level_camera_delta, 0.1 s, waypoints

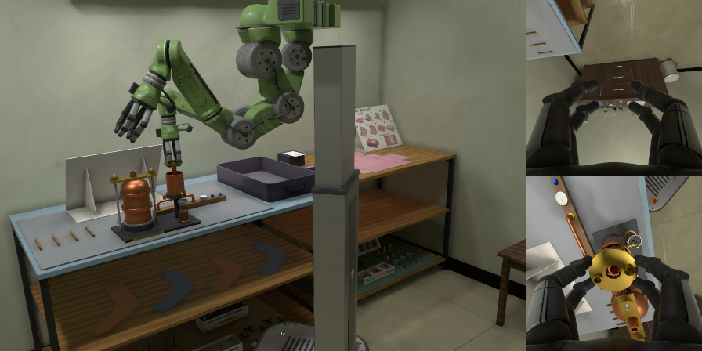R -374 420 1803, 2 100 0, 32 -1 -95, 56, tips 19 -37 146, 18 35 146, -18 34 147, -18 -36 147. L -389 214 1281, -52 82 -24, 42 0 -91, 45, tips 18 31 146, 18 -31 147, -18 -31 147, -18 31 146. Base. Camera 1454, -1 26 96, 100 4 0

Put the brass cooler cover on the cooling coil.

R501503499500500500485t500512498i502481496m502482496r502519496 L500500500500500500501t500501500i500500500m500500500r500500500 B500500500
